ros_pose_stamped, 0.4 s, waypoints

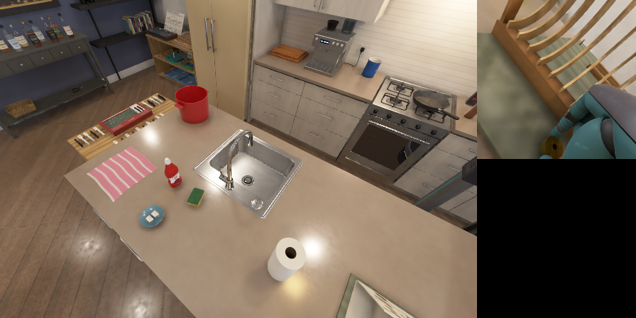R 968 5 946, 5 2 -100, 94 34 6, 5, tips 15 28 122, 15 65 122, 7 33 76, -8 29 69, -17 31 60. Base. Camera 1402 -955 1932, -52 -38 -76, -61 79 2
pose: {position: {x: 0.9681, y: 0.0048, z: 0.9460}, orientation: {x: 0.573, y: 0.819, z: 0.023, w: 0.017}}
gripper: {position: 0.0054}
thumb: {thumb_x: 0.0151, thumb_y: 0.0283, thumb_z: 0.1216}
index: {index_x: 0.0154, index_y: 0.0649, index_z: 0.1222}
middle: {middle_x: 0.0066, middle_y: 0.0326, middle_z: 0.0762}
ring: {ring_x: -0.0085, ring_y: 0.0288, ring_z: 0.0693}
little: {little_x: -0.0169, little_y: 0.0307, little_z: 0.0603}
base: {forward: 0.0000, left: 0.0000, turn_left: 0.000}

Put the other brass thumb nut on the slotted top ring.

pose: {position: {x: 0.9662, y: 0.0043, z: 0.9547}, orientation: {x: 0.573, y: 0.819, z: 0.023, w: 0.017}}
gripper: {position: 0.0000}
thumb: {thumb_x: 0.0151, thumb_y: 0.0329, thumb_z: 0.1203}
index: {index_x: 0.0157, index_y: 0.0604, index_z: 0.1213}
middle: {middle_x: 0.0065, middle_y: 0.0329, middle_z: 0.0747}
ring: {ring_x: -0.0085, ring_y: 0.0290, ring_z: 0.0666}
little: {little_x: -0.0157, little_y: 0.0299, little_z: 0.0615}
base: {forward: 0.0000, left: 0.0001, turn_left: 0.000}
